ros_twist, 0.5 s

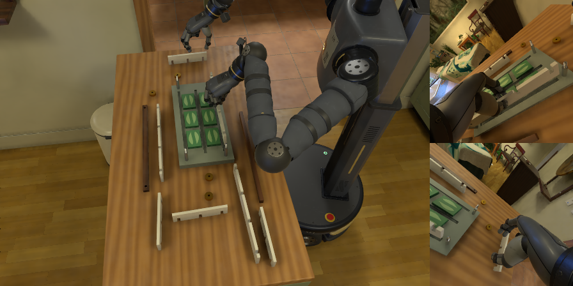R 578 -55 122, 0 0 -100, 96 28 0, 48, tips 15 15 124, 23 78 125, 6 78 126, -10 40 66, -21 39 60. L 470 191 93, 0 0 -100, -96 -28 0, 3, tips 16 -38 124, 24 -56 125, 7 -56 125, -10 -41 57, -21 -40 52. Base. Camera 365 1006 930, 9 -61 -79, -99 -14 0

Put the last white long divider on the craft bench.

right_twist: {linear: {x: 0.000, y: 0.000, z: 0.000}, angular: {x: 0.00, y: 0.00, z: 0.00}}
right_gripper: {position: 0.048}
right_thumb: {thumb_x: 0.000, thumb_y: 0.000, thumb_z: 0.000}
right_index: {index_x: 0.000, index_y: 0.000, index_z: 0.000}
right_middle: {middle_x: 0.000, middle_y: 0.000, middle_z: 0.000}
right_ring: {ring_x: 0.000, ring_y: 0.000, ring_z: 0.000}
right_little: {little_x: 0.000, little_y: 0.000, little_z: 0.000}
left_twist: {linear: {x: 0.000, y: 0.000, z: 0.050}, angular: {x: 0.00, y: 0.00, z: 0.00}}
left_gripper: {position: 0.000}
left_thumb: {thumb_x: 0.000, thumb_y: 0.000, thumb_z: 0.000}
left_index: {index_x: 0.000, index_y: 0.000, index_z: 0.000}
left_middle: {middle_x: 0.000, middle_y: 0.000, middle_z: 0.000}
left_ring: {ring_x: -0.002, ring_y: -0.002, ring_z: -0.002}
left_little: {little_x: 0.000, little_y: 0.000, little_z: 0.000}
cmd_vel: {linear: {x: 0.000, y: 0.000}, angular: {z: 0.000}}
